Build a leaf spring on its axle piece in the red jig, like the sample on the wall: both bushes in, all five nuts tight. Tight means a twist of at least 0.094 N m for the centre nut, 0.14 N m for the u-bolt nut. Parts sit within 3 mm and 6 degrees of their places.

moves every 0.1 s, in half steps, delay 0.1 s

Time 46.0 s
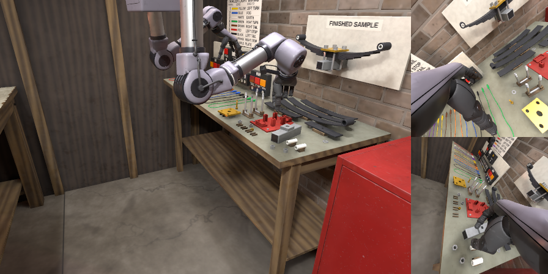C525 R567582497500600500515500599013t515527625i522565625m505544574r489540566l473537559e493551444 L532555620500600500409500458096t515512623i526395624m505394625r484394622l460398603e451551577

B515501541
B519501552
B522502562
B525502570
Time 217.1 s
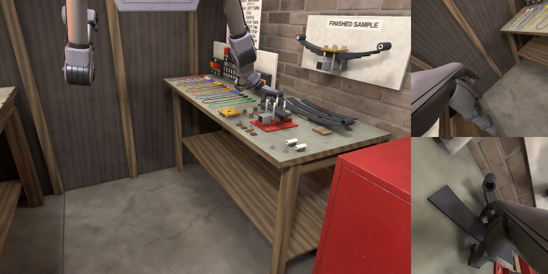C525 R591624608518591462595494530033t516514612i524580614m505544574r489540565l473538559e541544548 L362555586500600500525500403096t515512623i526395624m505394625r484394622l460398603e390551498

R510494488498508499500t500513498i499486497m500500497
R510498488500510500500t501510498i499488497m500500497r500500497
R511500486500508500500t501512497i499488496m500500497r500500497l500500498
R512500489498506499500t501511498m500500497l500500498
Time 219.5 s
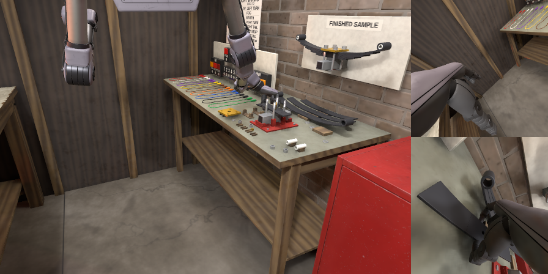C525 R592624607521590462595491531027t516519609i523575610m505545564r488542557l472540551e540544547 L363555586500600500525500403096t515512623i526395624m505394625r484394622l460398603e390551499

Rm500499504r500499504l500499503
Rm500499504r500499504l500499503
Rt500500501m500500502r500499502l500499501
Rt500500501m500500499r500500498l500500499
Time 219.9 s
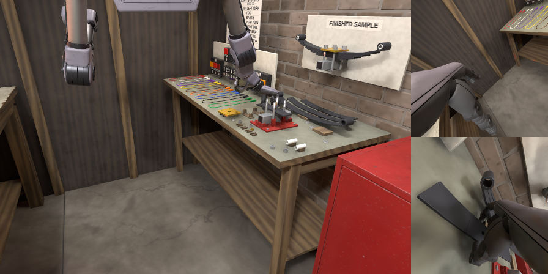C525 R592624607521590462595491531027t516518608i524576609m505544568r488541561l473539555e540544547 L362555586500600500525500403096t515512623i526395624m505394625r484394622l460398603e390551498

Ri500500501m500501497r500501497l500501498
Rt500499500i500501501
Ri500502500
Rt500498500i500502501
Rt500496501i500504504
Rt500493505i500505507m500499503r500499503l500499502
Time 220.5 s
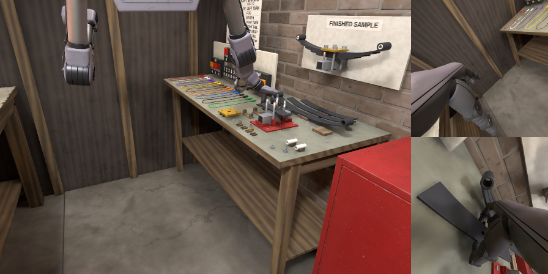C525 R592624607521590462595491530030t515516609i524578610m505545566r488542558l472539553e540544547 L363555586500600500525500403096t515512623i526395624m505394625r484394622l460398603e390551498

Rt500495505i500504505m500499505r500499505l500499504
Rm500500506r500499505l500499504
Rt500499502m500500505r500499505l500499504
Rt500499502m500500504
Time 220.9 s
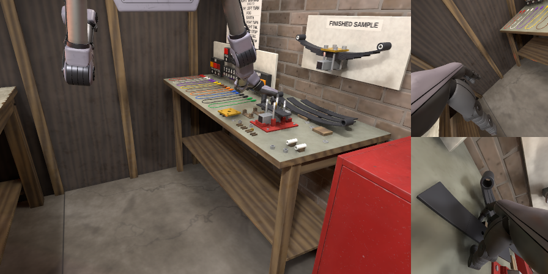C525 R592624607521590462595491530038t515511614i524582616m505544571r489541563l473538557e540544547 L363555586500600500525500403096t515512623i526395624m505394625r484394622l460398603e390551498

hold
Rr500500501l500500501
Rt501499501
hold
R503504492
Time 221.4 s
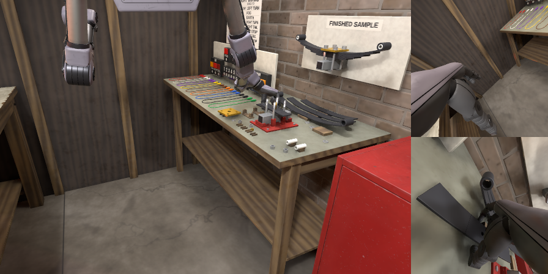C525 R592624607521590462595491530037t515511615i524582616m505544574r489540566l473538559e540544547 L363555586500600500525500403096t515512623i526395624m505394625r484394622l460398603e390551498

R503502488
R506502483t501498501
R505502484
R504502490
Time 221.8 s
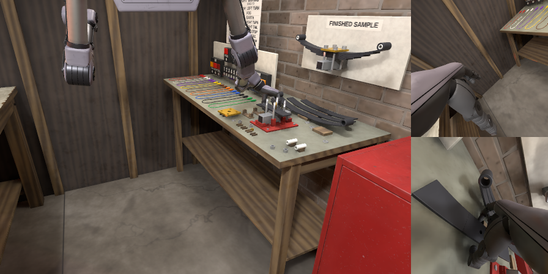C525 R593623605521590462595491530038t516510615i524582616m505544574r489540566l473538559e541544546 L363555586500600500525500403096t515512623i526395624m505394625r484394622l460398603e390551498

hold
Rt500500499i500499499
Rt500504494i500496494
Rt500505493i500495493
Rt500505494i500495495
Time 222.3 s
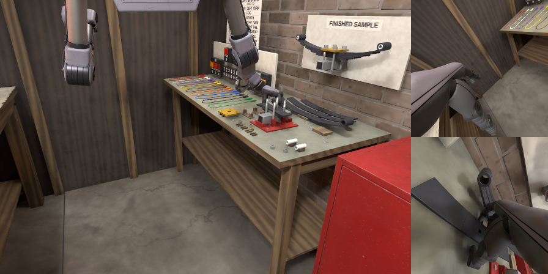C525 R593624605521590462595491530035t516512612i524579613m505544574r489540566l473538559e542544545 L363555586500600500525500403096t515512623i526395624m505394625r484394622l460398603e390551498

Rt500505498i500495499
Rt500505499i500495500
Ri499495500
Rt499504500i500500499
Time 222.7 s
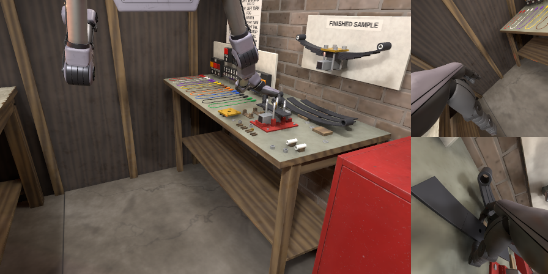C525 R593624605521590462595491530026t516518608i523574610m505544574r489540566l473538559e542544545 L363555586500600500525500403096t515512623i526395624m505394625r484394622l460398603e390551499

Rt500506499i500494498m500500499r500500499
Rt501514497i499486495m500500497r500500497l500500498
Rt502521494i498479491
Rt502521494m500500497r500500497l500500497
Rt502522493i498480491m500500497r500500497
Rm500500497l500500498
